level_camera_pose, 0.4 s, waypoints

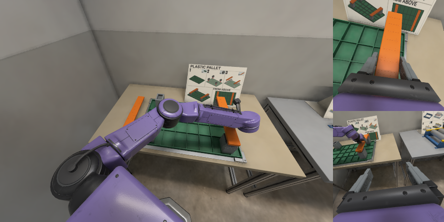R 532 365 -142, 16 39 91, 99 -5 -16, 94. L 361 505 444, 10 67 73, 99 0 -14, 60. Base. Head 34 46. Camera 622, 0 72 70, 100 0 0
R633591215516539591599495484094 L590626361510567573599500486060 B500500500 E500500

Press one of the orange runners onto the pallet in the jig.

L590628361511568573599500486050
